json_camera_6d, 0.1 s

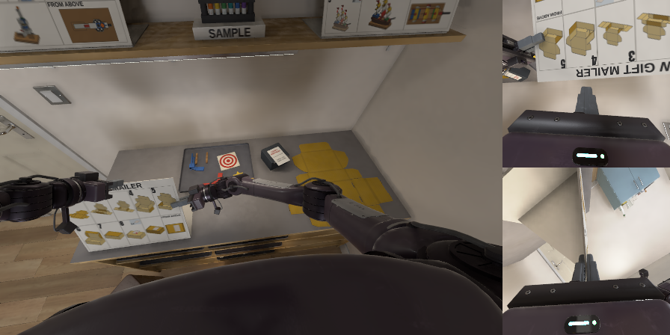R -300 143 659, -95 30 1, 12 42 -90, 3. L -430 50 541, 10 -7 99, -99 -12 9, 0. Base. Head -9 54. Camera 1586, 0 -58 -81
{"right": {"position": [-0.300, 0.143, 0.659], "rotation": [0.274, 0.857, 0.436, 0.117, 0.420, -0.900], "gripper": 0.003}, "left": {"position": [-0.430, 0.050, 0.541], "rotation": [-0.116, 0.989, 0.086, -0.989, -0.124, 0.087], "gripper": 0.000}, "base": [0.000, 0.000, 0.000], "head": [-0.150, 0.950]}

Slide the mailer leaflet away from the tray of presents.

{"right": {"position": [-0.311, 0.145, 0.659], "rotation": [0.273, 0.850, 0.450, 0.113, 0.437, -0.893], "gripper": 0.000}, "left": {"position": [-0.430, 0.050, 0.541], "rotation": [-0.117, 0.989, 0.085, -0.988, -0.124, 0.086], "gripper": 0.000}, "base": [0.000, 0.000, 0.000], "head": [-0.151, 0.950]}
